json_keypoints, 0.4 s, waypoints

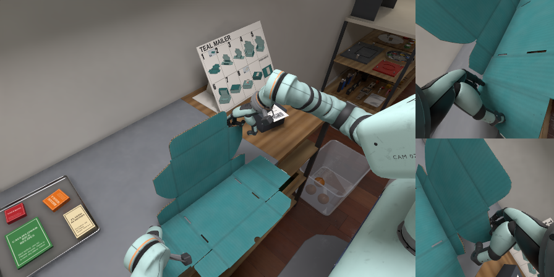R 495 -164 1031, -5 -2 -100, 96 28 -6, 26, tips 13 13 90, 13 66 92, 5 37 62. L 453 202 863, 1 -1 -100, -86 50 -1, 50, tips 16 4 103, 13 -81 106, 5 -37 63. Base. Camera 131 332 1575, 52 -51 -68, -70 -72 0
{"right": {"points": [501.1, -162.1, 1150.3, 472.5, -170.7, 1031.9, 516.6, -158.0, 1029.2], "thumb": [13.4, 12.7, 90.2], "index": [13.2, 66.1, 91.8], "middle": [5.1, 36.5, 62.0]}, "left": {"points": [452.3, 202.8, 983.4, 422.7, 219.8, 863.1, 483.1, 184.6, 863.6], "thumb": [15.9, 3.6, 103.5], "index": [12.7, -81.0, 106.0], "middle": [5.1, -36.8, 62.5]}, "base": [0.0, 0.0, 0.000]}

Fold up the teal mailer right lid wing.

{"right": {"points": [459.8, -162.0, 1150.9, 430.0, -173.9, 1033.0, 472.4, -155.9, 1029.5], "thumb": [13.3, 12.6, 90.1], "index": [13.3, 65.7, 91.6], "middle": [5.1, 36.5, 61.9]}, "left": {"points": [452.6, 203.1, 977.8, 427.8, 217.1, 858.0, 475.5, 189.4, 857.6], "thumb": [18.0, 3.5, 103.5], "index": [13.1, -70.6, 106.6], "middle": [5.1, -36.8, 62.6]}, "base": [0.2, -0.1, 0.000]}
